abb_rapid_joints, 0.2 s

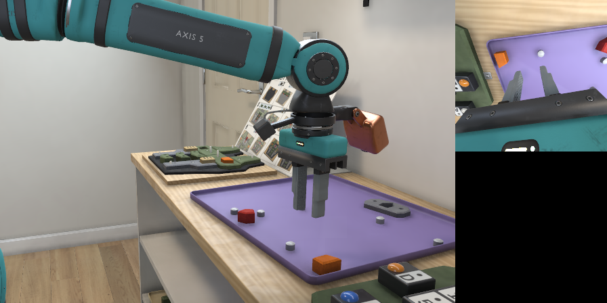R joints 4 -4 108 1 77 -29, 607 -30 88, 0 2 -100, -42 91 2, 34. Base. Camera 372 -739 333, 14 97 -21, 99 -14 0
MoveAbsJ [3.6,-4.2,107.6,1.0,76.7,-28.7], vmax, fine, tool0;
g_MoveTo 34.1;
Set_base [0.0,0.0,0.0];

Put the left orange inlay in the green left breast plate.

MoveAbsJ [9.0,-2.9,107.8,0.0,74.8,-30.4], vmax, fine, tool0;
Set_base [0.1,0.2,0.0];
